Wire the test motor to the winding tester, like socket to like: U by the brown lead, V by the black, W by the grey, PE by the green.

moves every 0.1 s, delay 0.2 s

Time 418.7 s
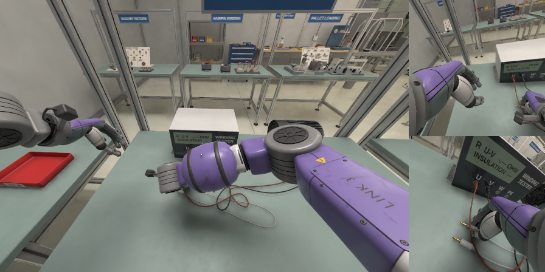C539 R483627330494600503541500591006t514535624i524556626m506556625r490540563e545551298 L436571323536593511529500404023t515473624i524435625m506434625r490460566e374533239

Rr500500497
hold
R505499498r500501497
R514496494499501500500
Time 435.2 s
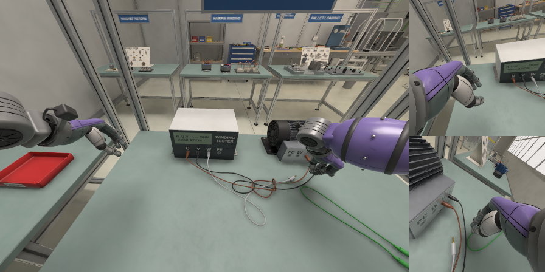C539 R606609330500600505599500488000t516542624i524552625m507550625r490541565e612537267 L436571324536593511529500404023t515473624i524435625m506434625r490460566e374533239

R491489495502493500500t499496500i500505500m500506500r500499500 L515512504499499502500
R485481493503486500500t499489500i500511500m500513500r500500503 L526521507498498504500
R480475490505479500500t499486501i501512501m500515501 L534526510498496506500
R478473490507474501500t500489500i500510500 L538530511498495508500
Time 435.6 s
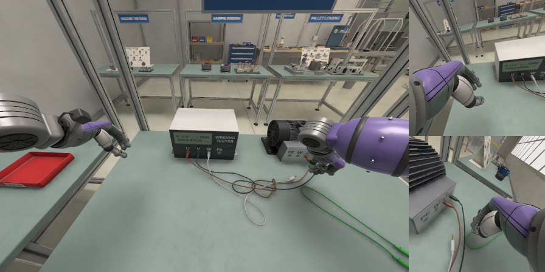C539 R603605329500600507600500496000t515541624i524554625m506553624r490540563e613536265 L441575325533594510530499405023t515473624i524435625m506434625r490460566e375532243

R478474489507471502500 L540531511497495510500
R479474489507469503500 L541532512496495510500e541502565
R481475490507469504500 L540531512496494510500e548504560
R481475490506470505500 L539530511497495509500e549508551
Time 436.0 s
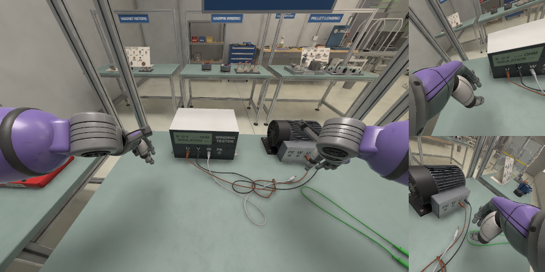C539 R593593325494598516593500536022t515528624i524565625m506566625r490540566e620533253 L457588330521598507537499407023t515473624i524435625m506434625r490460566e385533268

R481475491506470506500 L537528510497496508500e548512541
R480474491506471506500 L531524509498497506500e542512530
R479473491505472506500 L525520507498498504500e533510520
R480474492503476506500 L516513505499499502500e520507511
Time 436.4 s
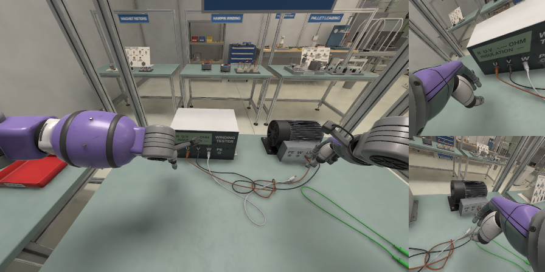C539 R584582320479596519567500574023t515528624i524566625m506566625r490540566e625533236 L473601334507600503544500410023t515473624i524435625m506434625r490460566e406536291

R483478493502483505500 L507506502e508503504
R488485495501490503500
R495493498
hold
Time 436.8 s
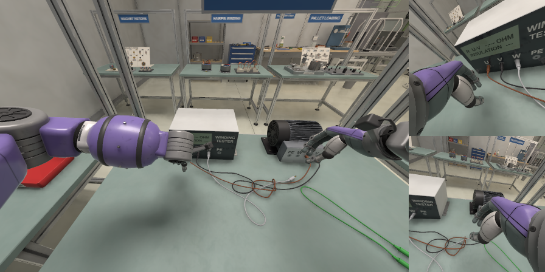C539 R575572317467593515541499591023t515528624i524566625m506566625r490540566e626533226 L479606336504600502545500411023t515473624i524435625m506434625r490460566e416539297

hold
hold
R500500500
L500499500
hold
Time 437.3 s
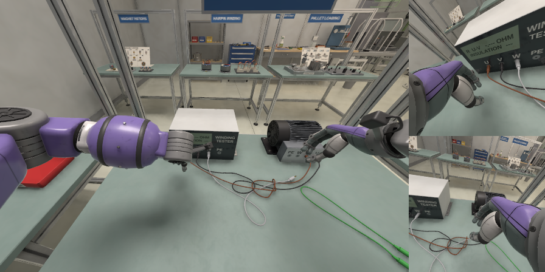C539 R575571317466593515539500592023t515528624i524566625m506566625r490540566e626533226 L479606336505600502545500411023t515473624i524435625m506434625r490460566e416539297

L500499500
hold
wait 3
B500497500
B500494500
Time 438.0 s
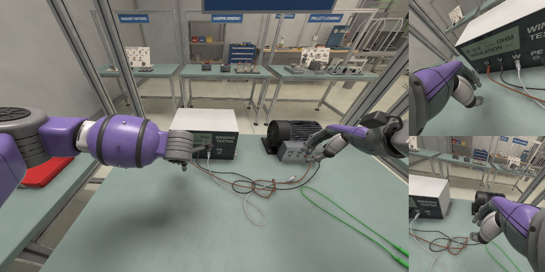C539 R575571317466593515539500592023t515528624i524566625m506566625r490540566e626533226 L479606336505600502545500411023t515473624i524435625m506434625r490460566e416539297

B500491500
B500488500
B500485500
B500482499
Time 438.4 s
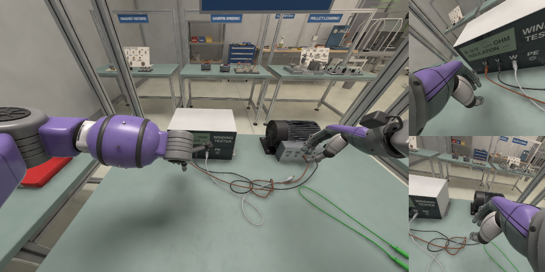C539 R575571317466593515540500592023t515528624i524566625m506566625r490540566e626533226 L479606336505600502545500411023t515473624i524435625m506434625r490460566e416539297

B500479499
B500477500
B500474500
B500473500
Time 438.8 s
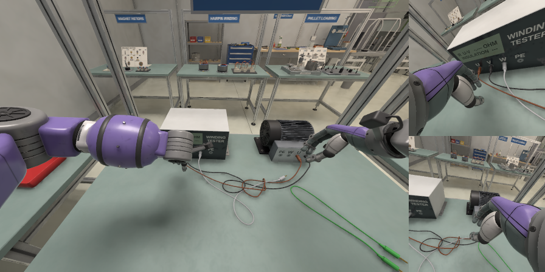C539 R575571317466593515540500592023t515528624i524566625m506566625r490540566e625533226 L479606336505600502545500411023t515473624i524435625m506434625r490460566e415539297

B500470499
B500468499
B500467500
B501466500
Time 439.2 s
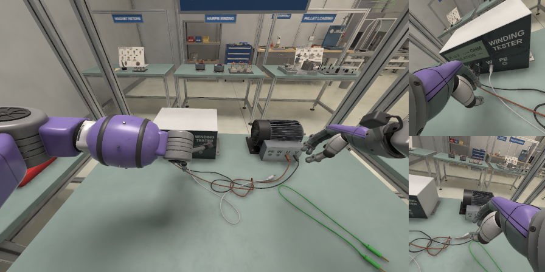C539 R575571317466593515540500592023t515528624i524566625m506566625r490540566e625533226 L479606336505600502545500411023t515473624i524435625m506434625r490460566e415539297

B501464499
B500463499
B500462500
B500461500
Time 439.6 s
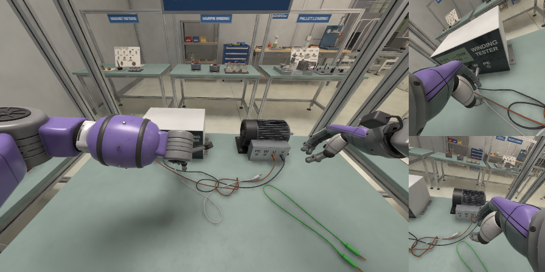C539 R575571317466593515540500592023t515528624i524566625m506566625r490540566e625533226 L479606336505600502545500411023t515473624i524435625m506434625r490460566e415539297

B500461499
B500461499
B500461499
B500462500
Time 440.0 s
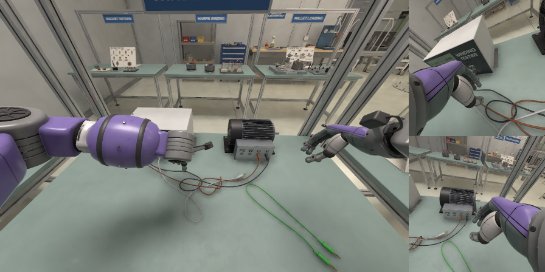C539 R575571317466593515540500592023t515528624i524566625m506566625r490540566e624533226 L479606336505600502545500411023t515473624i524435625m506434625r490460566e414539297

B500464500
B500464499
B500465499
B500466500
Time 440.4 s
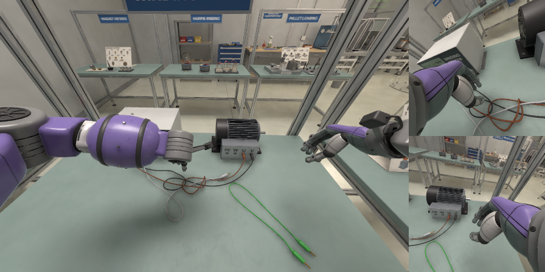C539 R575571317466593515539500592023t515528624i524566625m506566625r490540566e624533226 L479606336505600502545500411023t515473624i524435625m506434625r490460566e414539297

B500468500
B500469499
B500472499
B500474500
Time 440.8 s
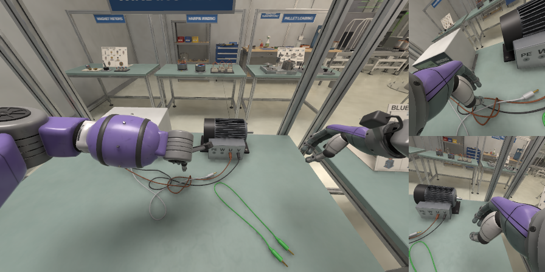C539 R575571317466593515539500592023t515528624i524566625m506566625r490540566e624533226 L479606336504600502545500411023t515473624i524435625m506434625r490460566e414539297

B501476500
B501478500
B500481499
B500484499
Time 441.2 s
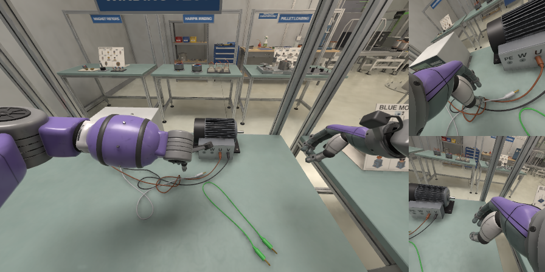C539 R575571317466593515539500592023t515528624i524566625m506566625r490540566e625533226 L479606336505600502545500411023t515473624i524435625m506434625r490460566e415539297

B500487500
B500489500
B500493500
B500496500
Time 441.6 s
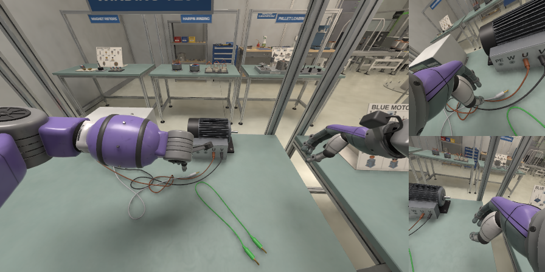C539 R575571317466593515539500592023t515528624i524566625m506566625r490540566e626533226 L479606336504600502545500411023t515473624i524435625m506434625r490460566e416539297

hold
hold
hold
hold
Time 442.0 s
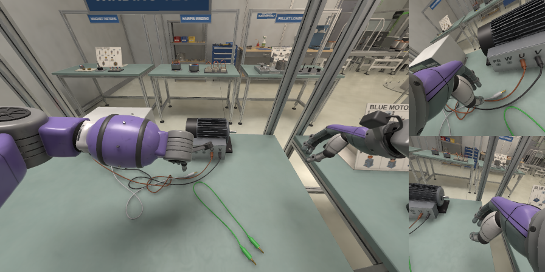C539 R575571317466593515539500592023t515528624i524566625m506566625r490540566e626533226 L479606336505600502545500411023t515473624i524435625m506434625r490460566e416539297

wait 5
L501501501t500499500i500499500
L505507504t500498500
L510513508t500493499i500502500m500502500r500500499
L513518512500499500500t500498500i500501500r499500500
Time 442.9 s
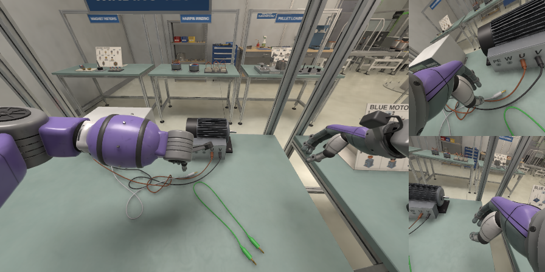C539 R575571317466593515539500592023t515528624i524566625m506566625r490540566e626533226 L479606336505600502545500411023t515473624i524434625m506434625r490460566e416539297

L514520513t500496499r499500500
L514521512t501490497i499505499m500505498r500500498
L513522511t500499500i499500500m500501500r501500500
L512522510t500495499i499503499m500503499r501500499e518511504
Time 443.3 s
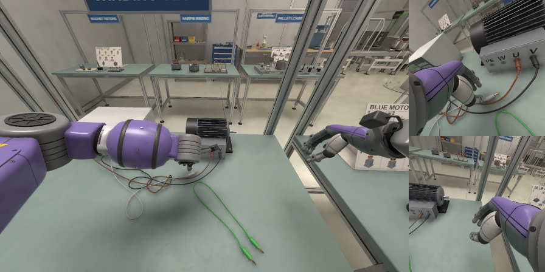C539 R575571317466593515540500592023t515528624i524566625m506566625r490540566e626533226 L484613341504600502546500411018t515468624i524435625m506436625r489460566e423544299

L510522508t499507502i501499501m500498501r500500501e516510503
L505521505i501500501r500500501e510511501
L501517501e504509499
L498509496
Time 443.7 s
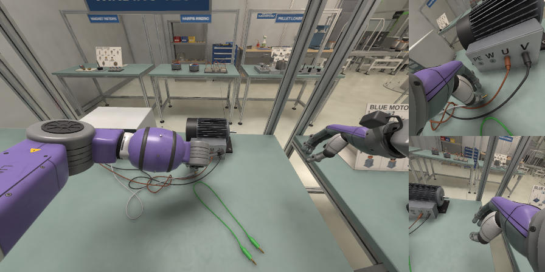C539 R575571317466593515540500592023t515528624i524566625m506566625r490540566e626533226 L489623345504600502546500411011t515464623i523438625m506438624r490460565e431549301

L495502491
L491500490500499500500
L489500492
L489500494
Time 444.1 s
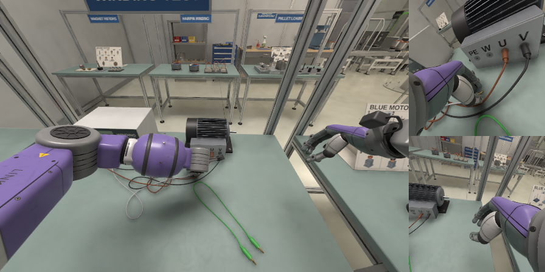C539 R575571317466593515540500592023t515528624i524566625m506566625r490540566e626533226 L489628344505600502546500411017t515469624i524437626m506437625r490460566e431552300

L490500495
L493500497t500501500
L497500499
hold
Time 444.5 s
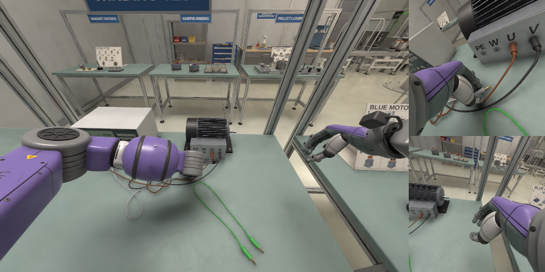C539 R575571317466593515539500592023t515528624i524566625m506566625r490540566e626533226 L484628341505600502547500412017t515469624i524437626m506437625r490460566e426552299

L499500500
hold
hold
hold
Lt500496500i500506499m500504500
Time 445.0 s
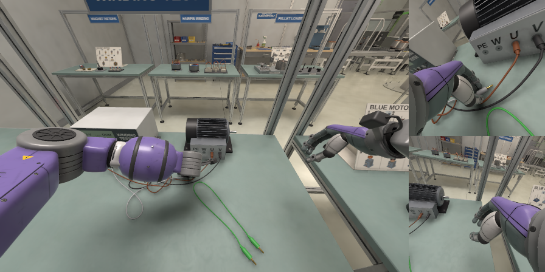C539 R575571317466593515540500592023t515528624i524566625m506566625r490540566e626533226 L483628341505600502547500412018t515470624i524437626m506437625r490460566e425552299

Li500506499
Lt500496500i500505500m500504500
Lt500496500m500504500
L500501500t500501500i500499500m500504500
L500502500m500504501
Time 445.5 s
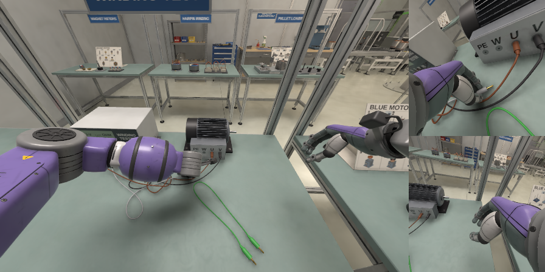C539 R575571317466593515539500592023t515528624i524566625m506566625r490540566e626533226 L483628341505600502547500412010t515467624i524442625m506441625r490460566e425552299

hold
Lt500494498i499504499m500501499
L501503499t501488497i499506499m500502498r500500497
L501502499t501485496i499507498m500504497
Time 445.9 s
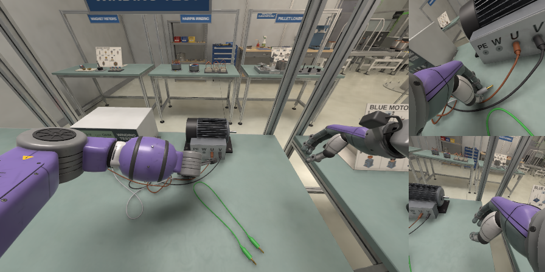C539 R575571317466593515539500592023t515528624i524566625m506566625r490540566e626533226 L483628341504600503547500412010t515468625i524441625m506445625r490460566e425552299

Lr500500497
Lr500500497
Lm499504498r500500497
Lr500500497
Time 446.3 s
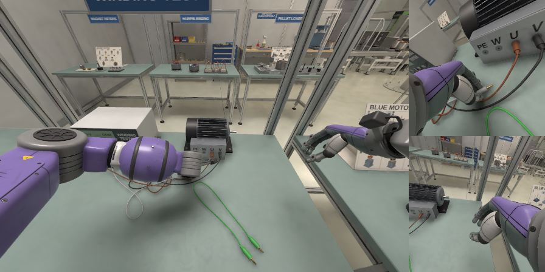C539 R575571317466593515539500592023t515528624i524566625m506566625r490540566e626533226 L483628341504600502547500412006t515465624i524442625m507444624r490460563e425552299

hold
L501496500r500499497
L502486501
L505477503499498499500
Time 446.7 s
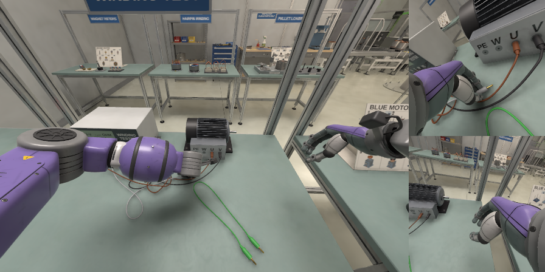C539 R575571317466593515539500592023t515528624i524566625m506566625r490540566e626533226 L483628341505600502547500412006t515464624i524442625m506444625r490460560e425552299

L507474502497494499500r500499498
L508477500494486497500
L508482500491478494500e515494506
L509487499490473492500e516498506
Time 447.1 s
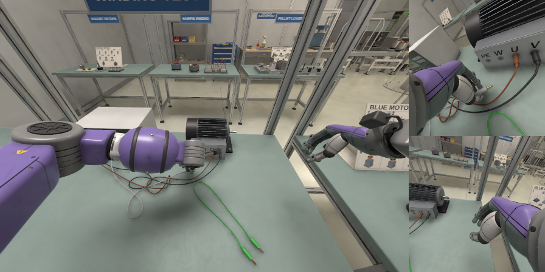C539 R575571317466593515540500592023t515528624i524566625m506566625r490540566e626533226 L486618341506600500553497415006t515464624i524442625m506444625r490458557e426548300

L509490499490471491500e514502504
L508493497490470490500
L509493496492470489500
L509496495493470488500
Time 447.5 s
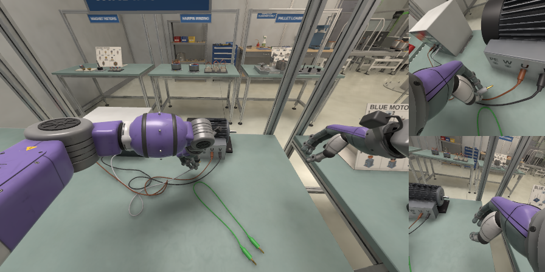C539 R575571317466593515540500592023t515528624i524566625m506566625r490540566e626533226 L490612340521597491580477445006t515464624i524442625m506444625r490458556e431548301

L510497495495471488500
L511497494496475489500e499506498
L511498494498479490500
L508498496499486493500
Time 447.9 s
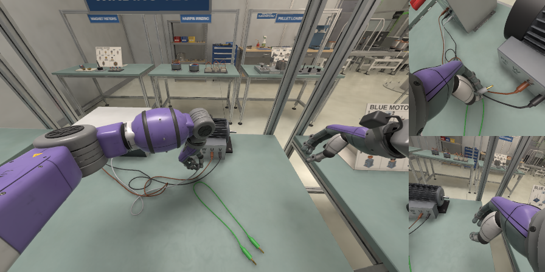C539 R575571317466593515539500592023t515528624i524566625m506566625r490540566e626533226 L495610338542591496590458487006t515464624i524442625m506444625r490458556e433552301

L504499497499493497500
L502499499500497499500
L501500500500499499500
hold
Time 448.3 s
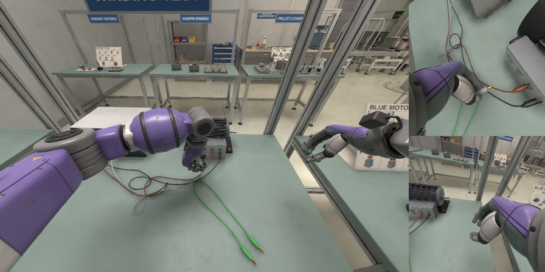C539 R575571317466593515540500592023t515528624i524566625m506566625r490540566e626533226 L498609337549587503587451504006t515464624i524442625m506444625r490458556e433554300

L500500500
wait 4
L500506508501500500500t502485495i498509497m500507497r499499500
L500512517501501500500t502484495
L500514522501501500500
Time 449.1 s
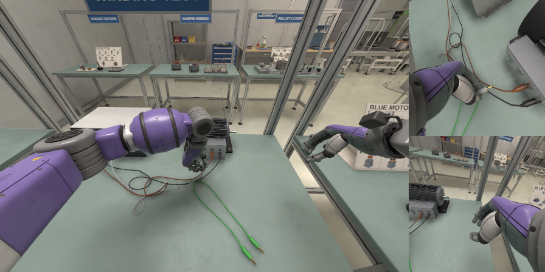C539 R575571317466593515539500592023t515528624i524566625m506566625r490540566e626533226 L499609337550587503586450505006t515464624i524442625m506444625r490458556e432554300

L500514523501501501500t502484494
L500511521
L500507517501500500500
L500503510
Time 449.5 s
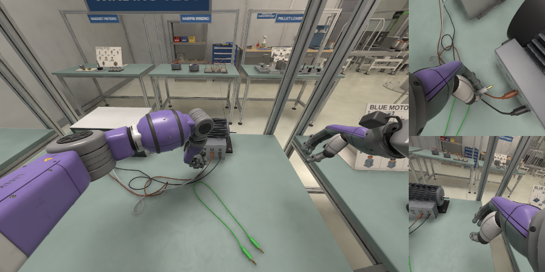C539 R575571317466593515540500592023t515528624i524566625m506566625r490540566e626533226 L499615346550587503587450503006t515464624i524442625m507444625r489457556e437555301

hold
L500500501
hold
hold
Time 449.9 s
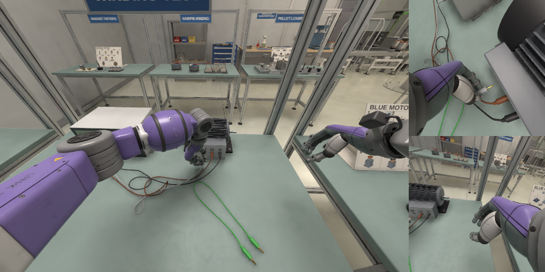C539 R575571317466593515539500592023t515528624i524566625m506566625r490540566e626533226 L499617351550587504587450503006t515464624i524442625m507444625r489457556e440556301

L500500503
L501499507
L501499508
L501500507
L500500506
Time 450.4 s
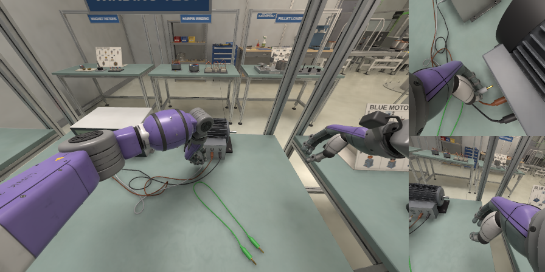C539 R575571317466593515540500592023t515528624i524566625m506566625r490540566e626533226 L499617352550587504587450502006t515464624i524442625m507444625r489457556e442555302

L500500505
L500500504
L500499504
L500499505
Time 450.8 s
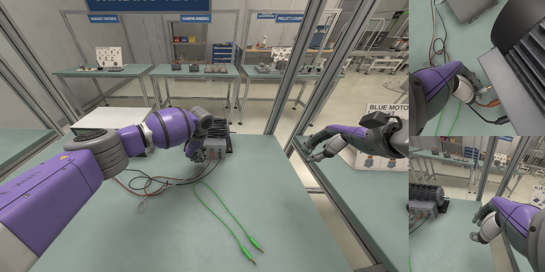C539 R575571317466593515540500592023t515528624i524566625m506566625r490540566e626533226 L499617355550587504587450503006t515464624i524442625m507444625r489457556e444555302

L501500505
hold
hold
hold
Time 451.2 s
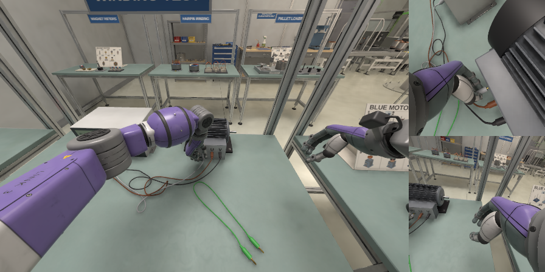C539 R575571317466593515540500592023t515528624i524566625m506566625r490540566e626533226 L499617357550587503587450503006t515463624i524442625m507444625r489457556e445555303

L500499505t503481493i498511496m499509496
L501499507t503480492
L502499508i498512496
L502499507
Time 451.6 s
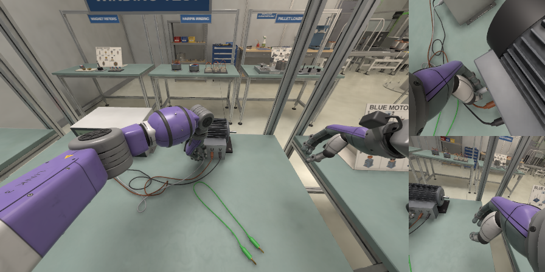C539 R575571317466593515539500592023t515528624i524566625m506566625r490540566e626533226 L499617358550587504587450503005t515463624i524442625m506444625r489457556e446555303

L502498508
L503498509
L503498509
L503498510
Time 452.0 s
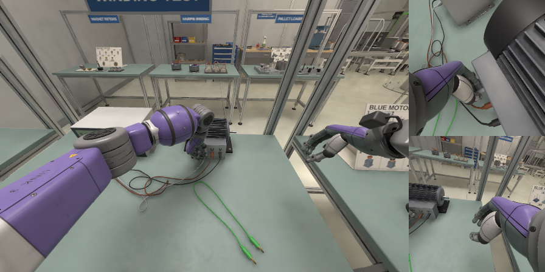C539 R575571317466593515540500592023t515528624i524566625m506566625r490540566e626533226 L499617359549587503587451503005t513463624i524442626m506443625r489457556e449554303

hold
hold
L502498503
L501499500
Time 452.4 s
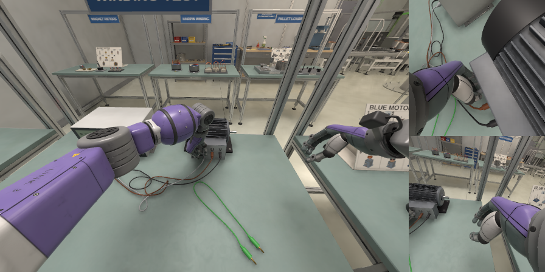C539 R575571317466593515539500592023t515528624i524566625m506566625r490540566e626533226 L500617360549587503587451503005t513462623i524442626m506443625r489457556e450554303

L500500498e492498501
L500500497e493498501
L500500497e496500500
hold
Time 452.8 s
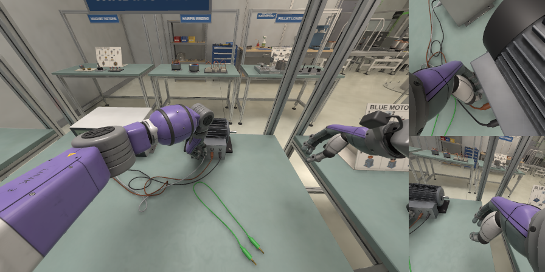C539 R575571317466593515540500592023t515528624i524566625m506566625r490540566e626533225 L499616359549587504587451503005t515462623i525442626m506443625r489457556e448553303

hold
L500499498m499510495
Lt501487496i498508497m499506497r501501502
L499498498t500500499i499499499m500497499r501501505
L498496497t500508500i500493499m500492500r501503509
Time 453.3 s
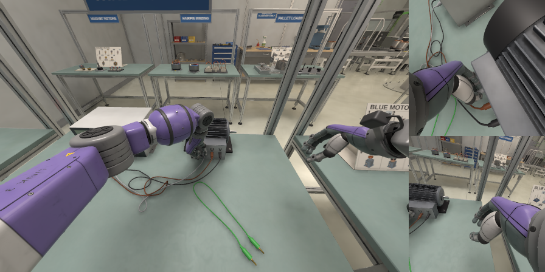C539 R575571317466593515540500592023t515528624i524566625m506566625r490540566e626533225 L499616359550587504587450502005t515463624i525442626m506443625r489457556e447553303

L496490495t500510501i500492500m501491501r500502508
L494485492500502500500i499493500m500493501
L495481484500509502500t500504501i499498500
L498480476500517504500
